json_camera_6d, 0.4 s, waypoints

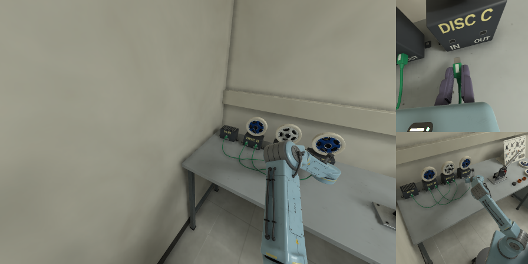R 676 212 776, 50 14 85, 80 30 -52, 15. Base. Camera 626, 0 -87 -50
{"arm": {"position": [0.676, 0.212, 0.776], "rotation": [0.326, -0.945, -0.035, 0.800, 0.295, -0.523], "gripper": 0.015}, "base": [0.000, 0.000, 0.000]}

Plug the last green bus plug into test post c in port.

{"arm": {"position": [0.692, 0.203, 0.805], "rotation": [0.301, -0.953, -0.027, 0.831, 0.276, -0.483], "gripper": 0.001}, "base": [0.000, 0.000, 0.000]}
